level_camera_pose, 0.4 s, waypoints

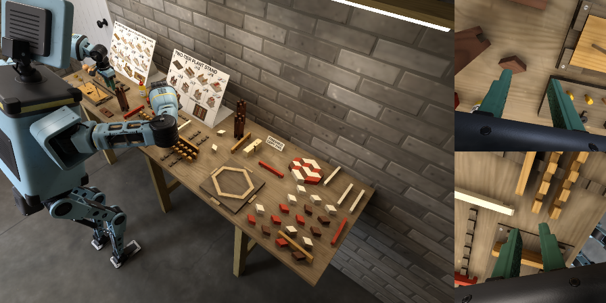R -298 957 1060, 0 100 1, -15 1 -99, 22. L -670 962 1383, 0 100 0, -76 0 65, 44. Base. Camera 1076, 0 74 67, 100 0 0
R425739515500600501485501401022 L333740596500600500424500565044 B500500500

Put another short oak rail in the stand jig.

R440741511500600501440500420022 L332740595500600500424500565044
